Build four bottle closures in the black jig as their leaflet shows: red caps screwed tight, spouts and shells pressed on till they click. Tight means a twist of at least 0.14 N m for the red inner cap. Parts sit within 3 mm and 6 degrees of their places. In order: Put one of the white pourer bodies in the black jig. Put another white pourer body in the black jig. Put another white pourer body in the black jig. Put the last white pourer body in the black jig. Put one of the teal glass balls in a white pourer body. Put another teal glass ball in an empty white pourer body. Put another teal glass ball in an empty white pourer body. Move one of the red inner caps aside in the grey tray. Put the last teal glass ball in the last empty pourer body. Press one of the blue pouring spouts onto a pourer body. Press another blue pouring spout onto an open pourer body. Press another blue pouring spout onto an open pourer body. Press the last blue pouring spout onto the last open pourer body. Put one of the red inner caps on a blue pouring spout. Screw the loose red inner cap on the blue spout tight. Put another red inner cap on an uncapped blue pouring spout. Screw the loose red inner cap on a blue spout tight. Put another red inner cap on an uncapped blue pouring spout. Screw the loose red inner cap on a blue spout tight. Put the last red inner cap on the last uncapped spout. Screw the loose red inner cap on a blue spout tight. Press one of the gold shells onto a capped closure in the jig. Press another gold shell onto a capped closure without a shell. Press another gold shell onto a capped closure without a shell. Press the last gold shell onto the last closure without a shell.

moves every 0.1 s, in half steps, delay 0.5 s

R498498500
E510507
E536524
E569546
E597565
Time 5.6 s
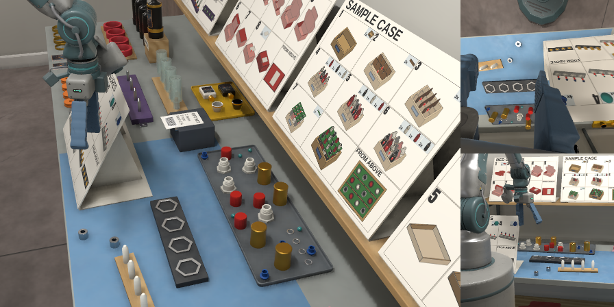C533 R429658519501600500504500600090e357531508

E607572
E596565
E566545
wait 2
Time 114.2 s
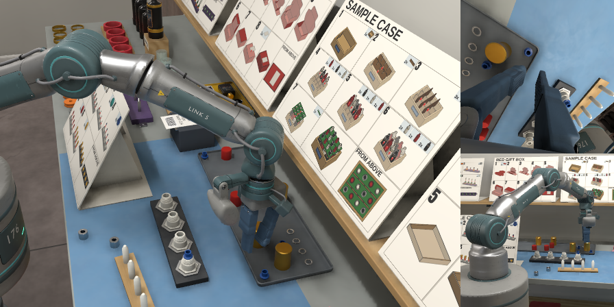C533 R519698468494599490417490445022e434602490

R517500515487478493500
R516502518485478493500
R517502518486478493500
R517502518486478492500
R517502516486478491500
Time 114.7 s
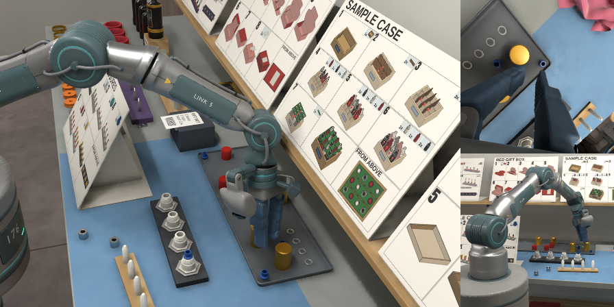C533 R526699472506596473436483425022e434601498

R517502516487478491500
R516502517487478490500
R520500518488478490500
R524500522486474488500
R527502524485470483500
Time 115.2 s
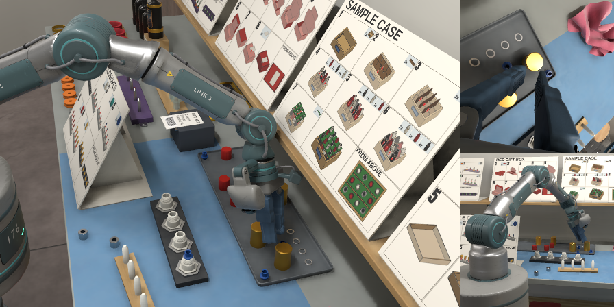C533 R531700477518591463451476416022e434599503

R524506526489472484500
R519508522490478485500
R513514513493484490500
R506516508496490494500
R502510502
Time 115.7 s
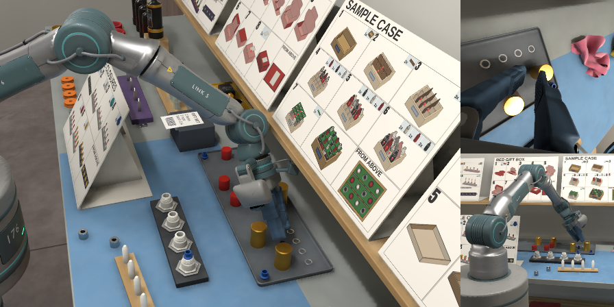C533 R537701481534584458466469411022e433598508

hold
hold
hold
hold
hold
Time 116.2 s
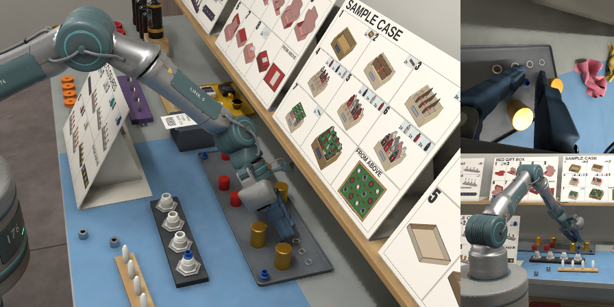C533 R542705486550576459479464409022e433599510

R496496498
hold
hold
hold
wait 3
R498504494
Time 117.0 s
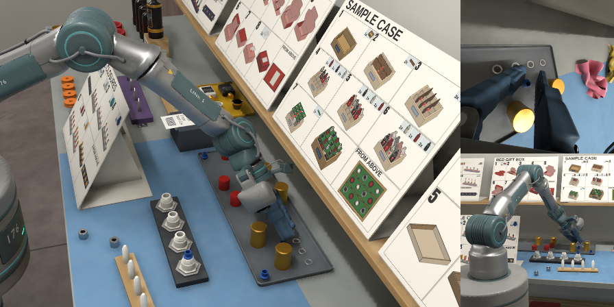C533 R542705486551576459480464409022e433599510

R500512492
R500522492
R498524498
R496522500
R498512502502500498500
R498506500
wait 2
R498496500500500500478
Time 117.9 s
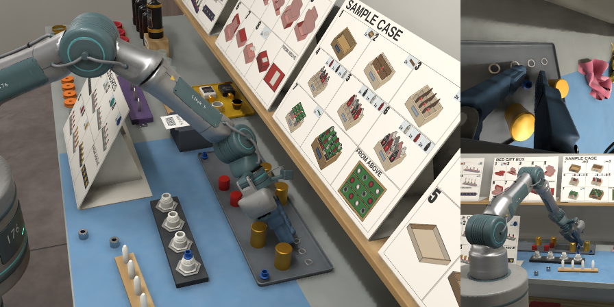C533 R542710485550576459480464409022e435602509

hold
hold
hold
hold
hold
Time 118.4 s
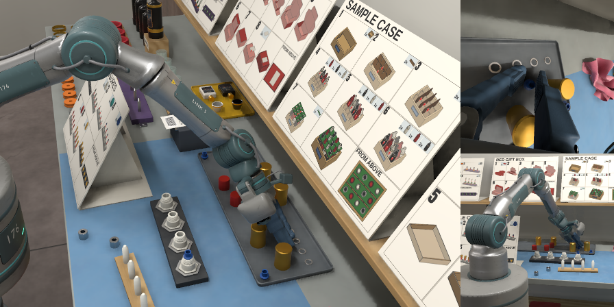C533 R542712485551576460479465409022e435603509

R496498500
hold
hold
hold
R498482500
R496466498
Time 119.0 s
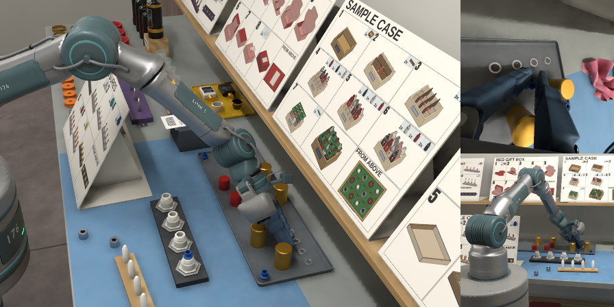C533 R542712485551576460479465409012e435603509

R484450496502502492500
R470444491504504486500
R458442489504506482500
R452448488504512484500
R442464495502526490500
R432480503500540498500
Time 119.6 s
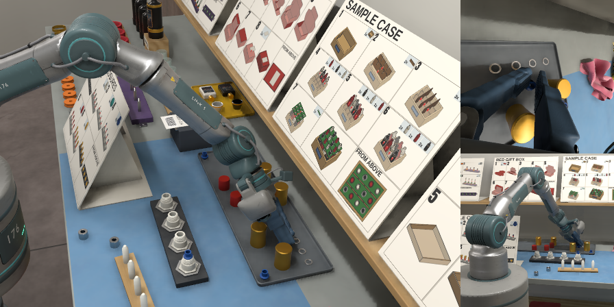C533 R542709485551576460479465409012e434601509

R421488510498552504500
R413490512499560506500
R406492514500562508500
R405494515501564508500
R407494516502564508500
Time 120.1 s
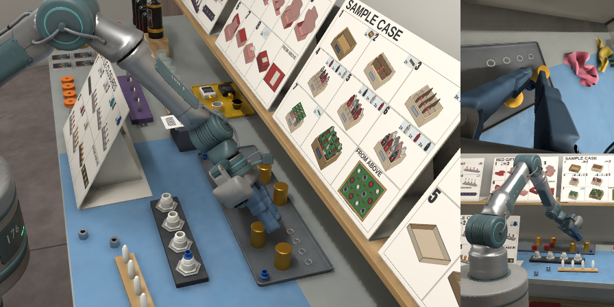C533 R532696483556570457466472410012e425586509

R406494519501564509500
R405494519502564509500
R406494522504562507500
R410494520505560506500
R416494520506556506500
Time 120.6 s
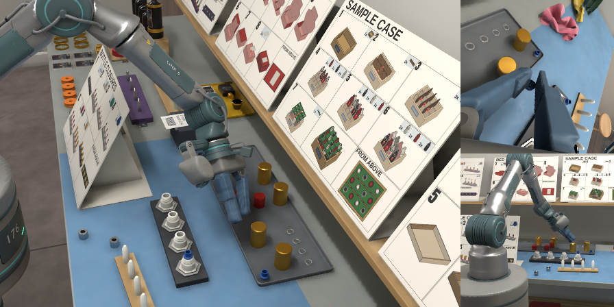C533 R510694486526572436428470438012e423584518

R427494519506550505500
R439496517504542506500
R455500513505532505500
R470508508504522503500
R481520503502512500500
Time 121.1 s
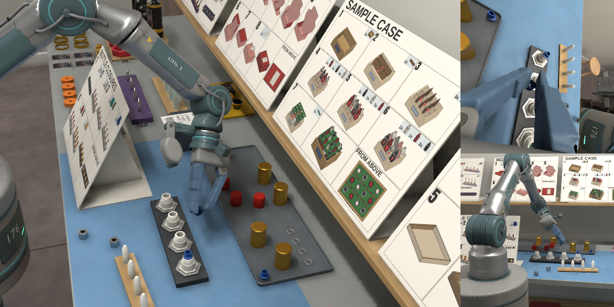C533 R487693491486574434407468483012e423584520

R490528501
R496526502
R500518500
hold
R498500500
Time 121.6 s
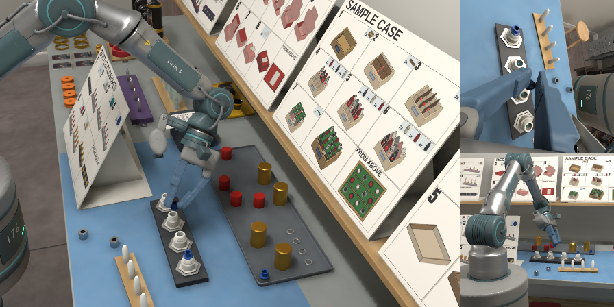C533 R473693494464576446407465513012e423584518

hold
hold
hold
hold
hold
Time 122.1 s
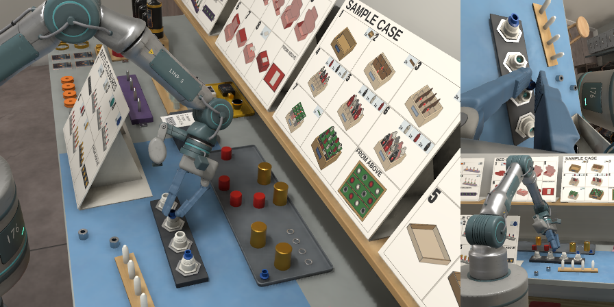C533 R472699495462576446408465515012e426587519

hold
R497498508
R497500516
R498502522
R498502522
R497506516
R497510508
R498512502
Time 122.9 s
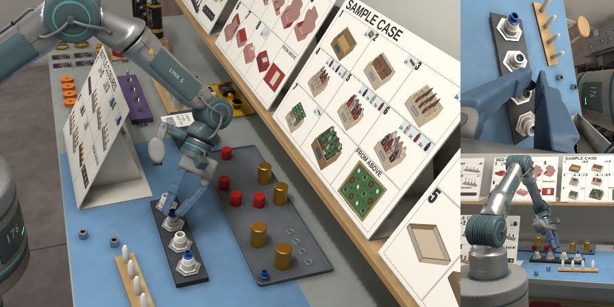C533 R472699496463576447408465515012e425587519

R498512500
R496512498
R498510498
R498510498
hold
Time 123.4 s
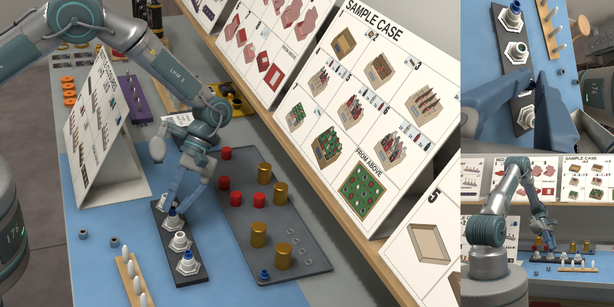C533 R472701500463576446408465515012e426589522

hold
R498504498
R498500498500500500514
R498498498500500500510
hold
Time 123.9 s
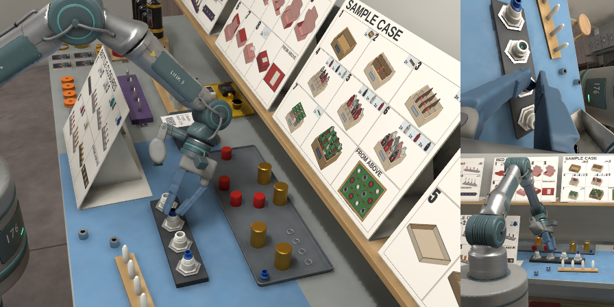C533 R472702500463576447407465515012e427590522

hold
hold
hold
hold
hold
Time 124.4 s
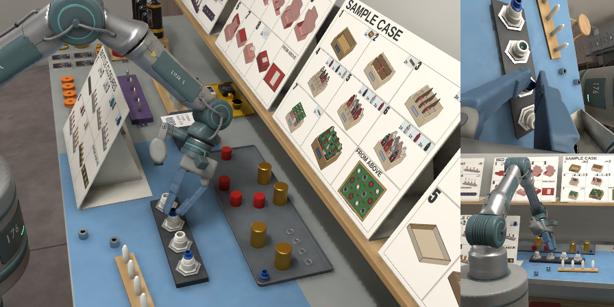C533 R472702500463576447408465515015e427590522

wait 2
R496484500
R493470505502502500500
R493466528510510501500
R495474556516520499500
R496488584522528499500
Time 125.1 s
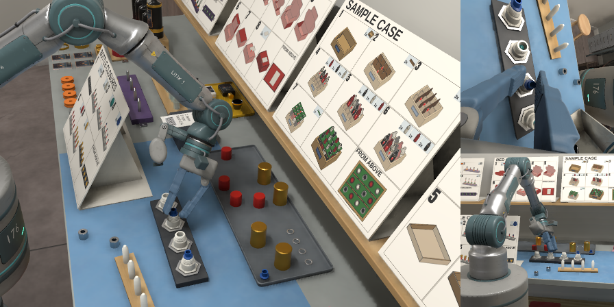C533 R472702500463576447408465515022e427590522

R498502604528536499500
R500510616532540497500
R506510618534540495500
R513510620535540492500
R519512619534542488500
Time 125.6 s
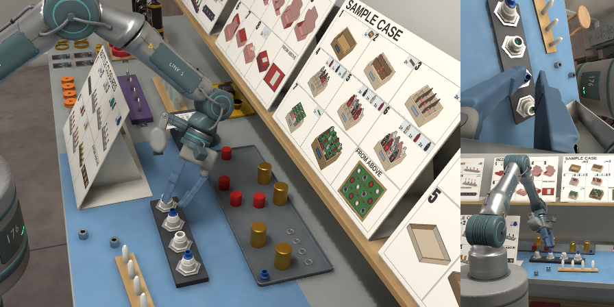C533 R471697506459579454409464519022e425587522

R525512616533544485500
R530510615533542485500
R535508615531542482500
R537508613530542480500
R539508605527540479500
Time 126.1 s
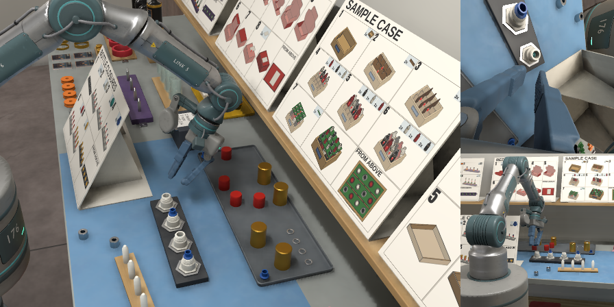C533 R473699535453588491417459538022e426589524

R539508592524536478500
R535504576519530479500
R527502562514524483500
R520500544510518488500
R513500528508514491500
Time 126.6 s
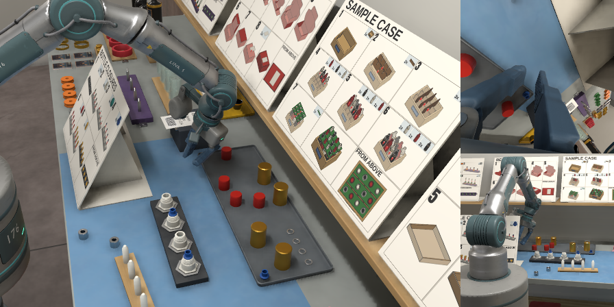C533 R481702565470591530428458556022e425589527

R508500513
hold
hold
hold
hold
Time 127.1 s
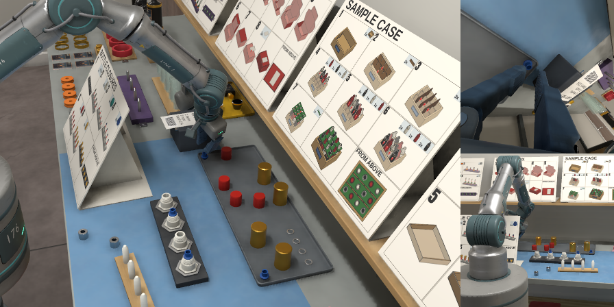C533 R489703584492588547437459566022e423588531

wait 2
R498506499
R498518499
R498530499501500498500
R498536499
R498530499
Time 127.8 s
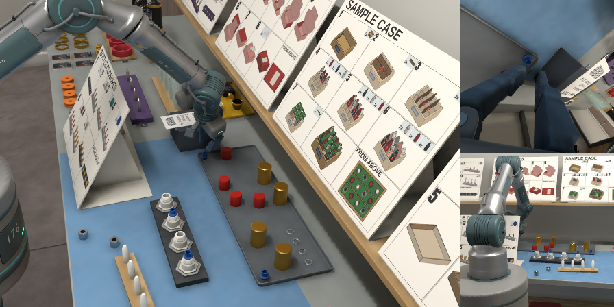C533 R491704586496587549438459567022e423588532

R500518497
R500508497
hold
hold
R498496499500500500478
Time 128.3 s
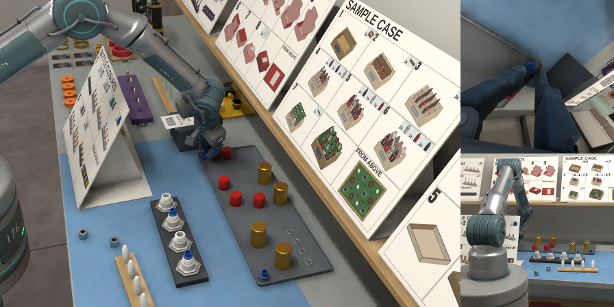C533 R491711586496587549438459567022e425591533

hold
hold
hold
hold
hold
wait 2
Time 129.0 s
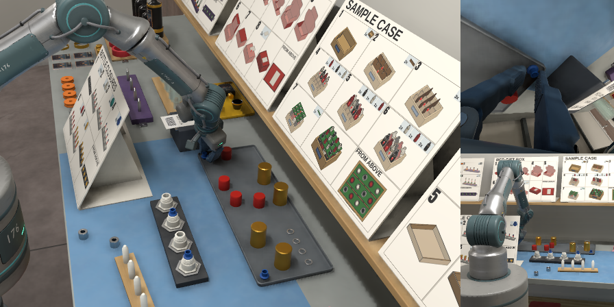C533 R491713586496587549438459567022e426593533

R497484498
R496468495
R495454482500496500500
R494450467500490500500
R494458456500488500500
R492474454502486501500
R494486462502488501500
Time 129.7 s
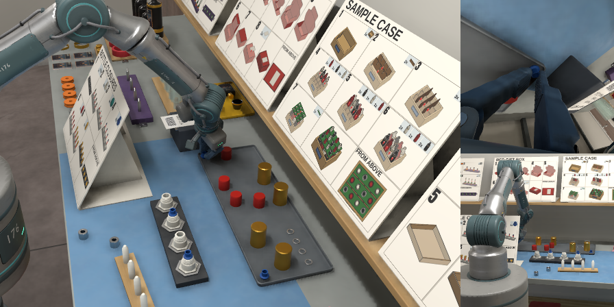C533 R491712586496587549438459567012e425592533

R496490468499490502500
R493490465499490502500
R492490455500488500500
R486488435500482500500
R482484418500478500500
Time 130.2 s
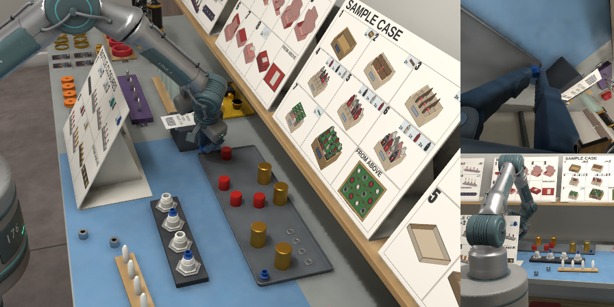C533 R490702578493587549433459562012e423586527

R472480407500472500500
R465480403500470500500
R456480402498470501500
R448480405500470503500
R442480411499470503500
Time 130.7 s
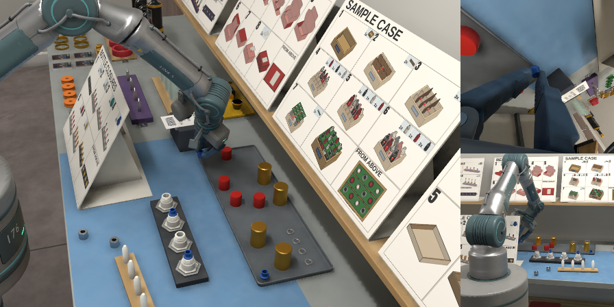C533 R488700567487587548426459554012e423585522

R443484419498472501500
R451492433498476501500
R457502447498480501500
R472514466498486501500
R486522484500492500500
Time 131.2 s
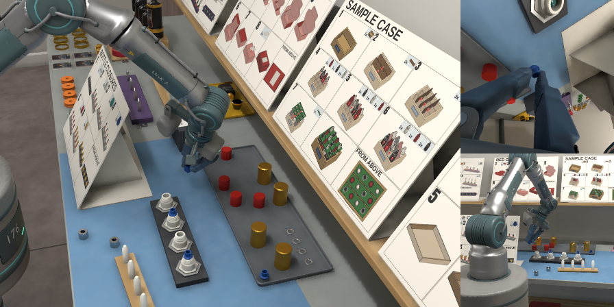C533 R479696542476587543415460533012e421580510

R494522494
R497516499
R498506501
hold
hold
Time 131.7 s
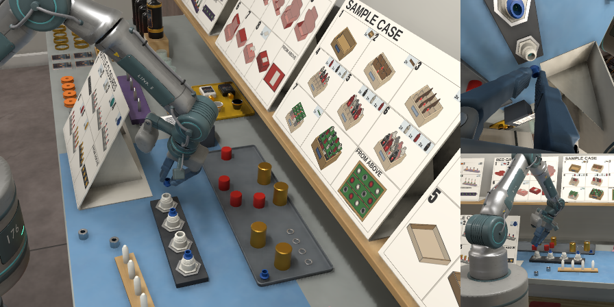C533 R468696526468587537410460517012e418576504

hold
hold
hold
R497502499
R497508497
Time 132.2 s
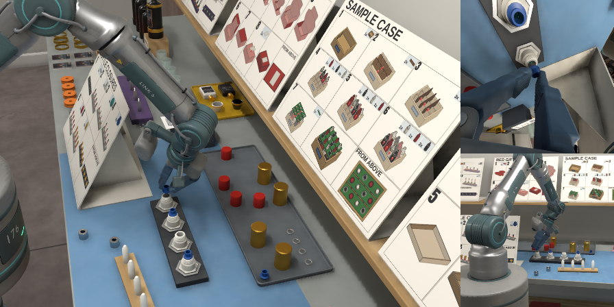C533 R467700526467587537410459515012e419578504

R497512497
R497512499
R497510499
R498510501
R498510501
R498510501
R497510499
hold
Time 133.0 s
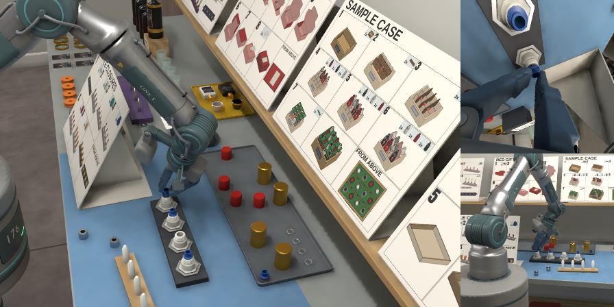C533 R467702525467587537410459515012e420579503

hold
R498504501
R496500501500500500514
R496498501500500500510
hold
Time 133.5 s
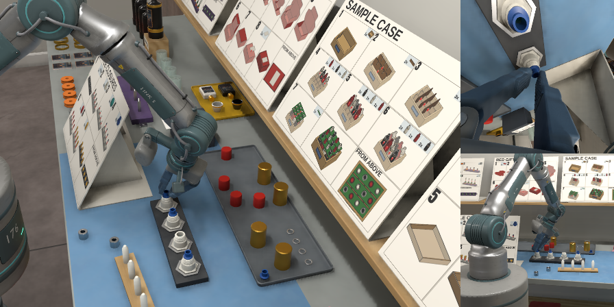C533 R467703525467587537410460516012e421580503

hold
R497500499
hold
hold
hold
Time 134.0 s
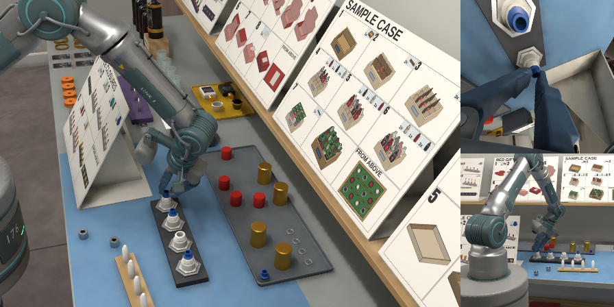C533 R467703525467587537410459516013e421580504

hold
R496484501
R498470501500504500500
R506464494498516501500
R514470485496530501500
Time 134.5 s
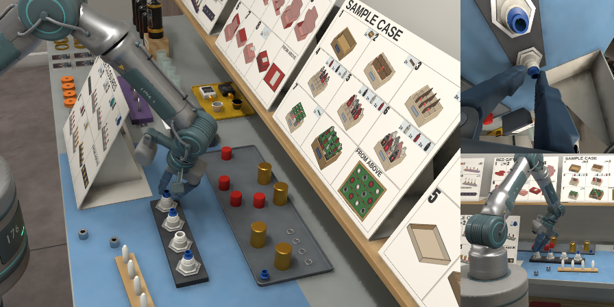C533 R467703525467587537410459516022e421580503

R526480478496542501500
R531490475495552502500
R534498470495556503500
R536502471495560503500
R537502469495560504500
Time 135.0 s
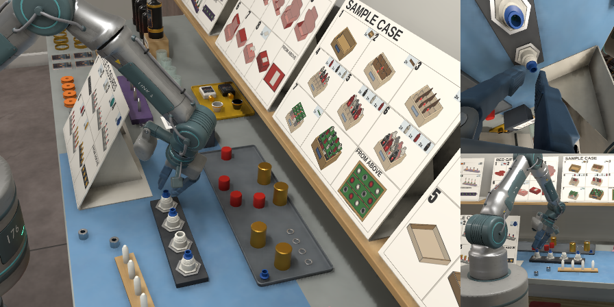C533 R467699525469587538411459520022e419577503

R537502469496560504500
R537502468496560505500
R536504468496562507500
R536502468498562505500
R536502467498560506500
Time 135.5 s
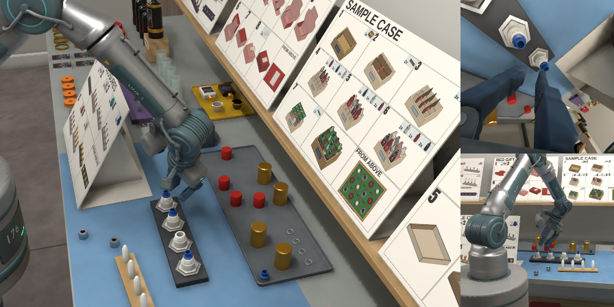C533 R476697518486588545431459559022e416575497

R535502466497560505500
R537502467497560506500
R537502467500560506500
R536502467501560506500
R535504467501560504500
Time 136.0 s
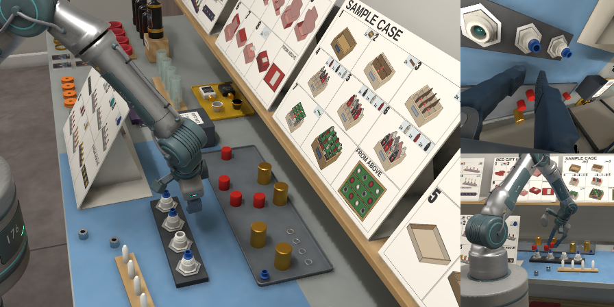C533 R486698509506589545476458587022e415574493

R534502466501560504500
R534502465502562504500
R535500466503562505500
R535502467504560505500
R535502464503560503500
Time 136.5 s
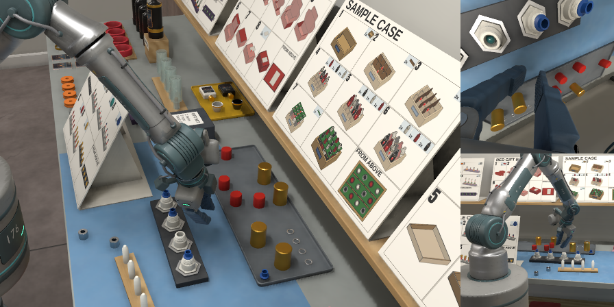C533 R496699500522590537528458586022e415575490

R534502466503560502500
R533502466503562502500
R532502465504562502500
R533500465506562500500
R533502464506562499500
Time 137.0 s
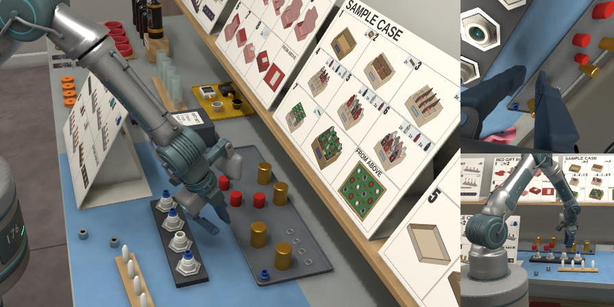C533 R506700491535591524571458557022e416576490

R532502463504562498500
R532502466504560498500
R532502464506562497500
R531502464505562497500
R532500464503562497500
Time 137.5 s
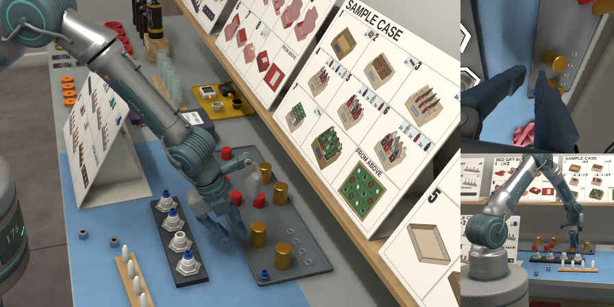C533 R515701482541591507590458509022e419579491

R528500467503558496500
R526502470502554496500
R521504474502546496500
R516506479502538496500
R511510485501526496500
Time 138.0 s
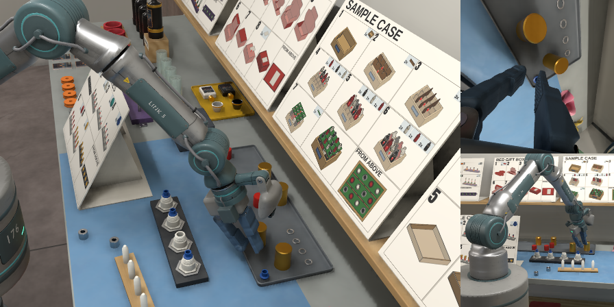C533 R524703472541590489581458458022e424585492

R506514492500514497500
R501510498500506500500
hold
R497496500
hold
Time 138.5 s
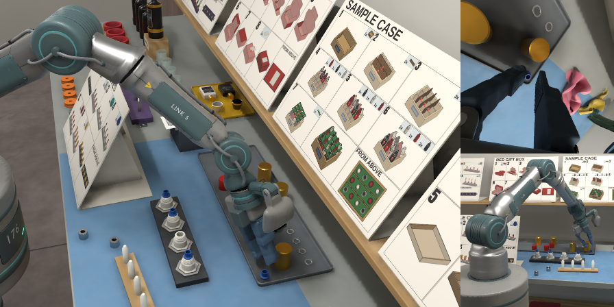C533 R531704464535590475553459426022e429593493

hold
hold
hold
hold
R498496503
hold
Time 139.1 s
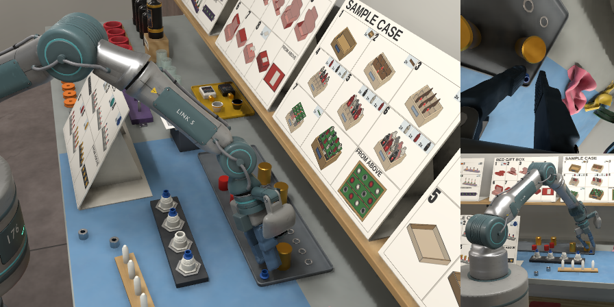C533 R532707463534590473548459423022e431596493

R499498502
hold
hold
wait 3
R496510502
R496524502498500499500
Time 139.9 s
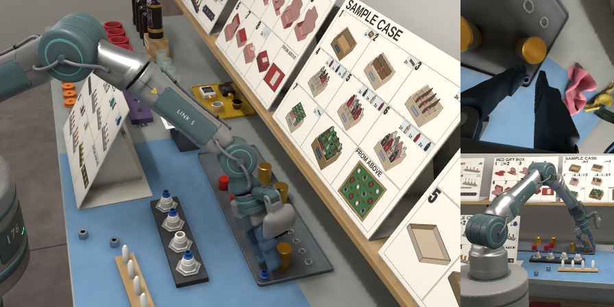C533 R532707463534590473548459423022e431596493

R496530502
R496524502
R496512502
hold
hold
R497496500501500498478
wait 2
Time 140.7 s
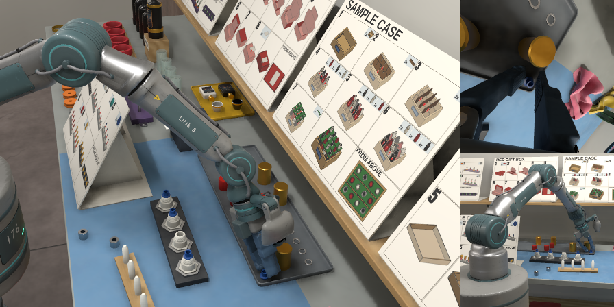C533 R531712464534590472548458423022e432599493

hold
hold
hold
R496484502500498500500
R491470506500492500500
